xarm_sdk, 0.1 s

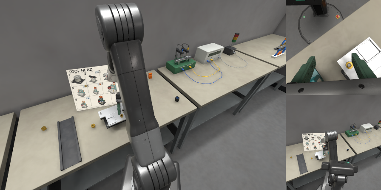R 374 177 145, -42 -3 -91, -8 100 0, 72. Base. Camera -86 13 736, 72 10 -68, 14 -99 0
arm.set_servo_cartesian([374.0, 176.9, 144.6, 179.8, -25.0, -175.1])
arm.set_gripper_position(559)
base.move(0.0, 0.0, 0.0)

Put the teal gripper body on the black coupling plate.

arm.set_servo_cartesian([375.0, 171.7, 143.8, 179.6, -27.1, -184.5])
base.move(0.0, 0.1, 0.0)
